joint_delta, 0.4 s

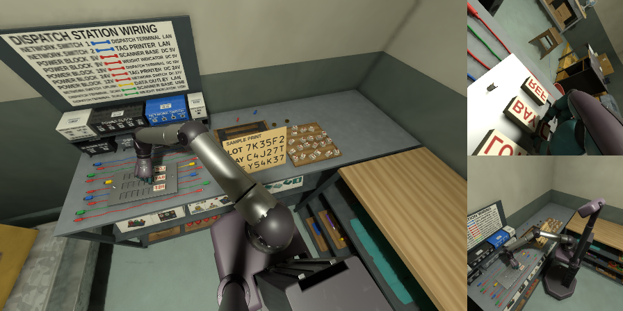R joints -25 78 29 43 6 82 -143, 483 424 36, 2 25 -97, -99 12 1, 12, tips 15 29 124, 15 66 125, 6 45 63, -10 43 56, -22 42 51. Torso joints 758. Base. Camera 10 132 772, 54 -18 -82, -32 -95 0

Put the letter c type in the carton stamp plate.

R501493500505500501502506t500496500i500505500m500500500r500500500l500500500 B500500500
